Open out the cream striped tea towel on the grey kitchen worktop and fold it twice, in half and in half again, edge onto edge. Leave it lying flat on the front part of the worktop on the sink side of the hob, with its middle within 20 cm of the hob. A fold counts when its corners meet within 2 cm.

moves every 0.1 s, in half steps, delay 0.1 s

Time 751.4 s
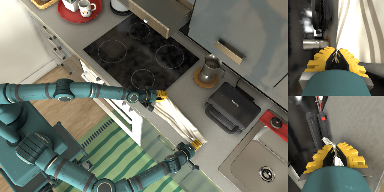C564 R578824336574536557476593472001e464796278 L539820404593536512465593495000e414776391

hold
hold
hold
hold
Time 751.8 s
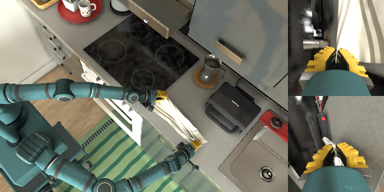C564 R578824336574536557476593472001e464796278 L539820404593536512465593495000e414776391

hold
hold
hold
hold
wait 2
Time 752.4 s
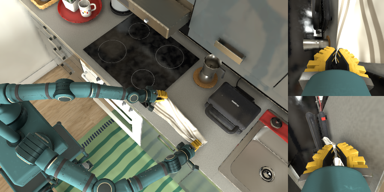C564 R578824336574536557476593472001e464796278 L539820404593536512465593495000e414776391

hold
hold
hold
hold
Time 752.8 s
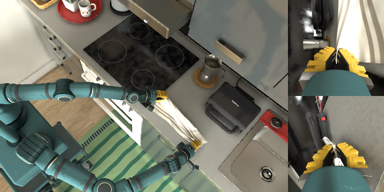C564 R578824336574536557476593472001e464796278 L539820404593536512465593495000e414776391

hold
hold
hold
hold
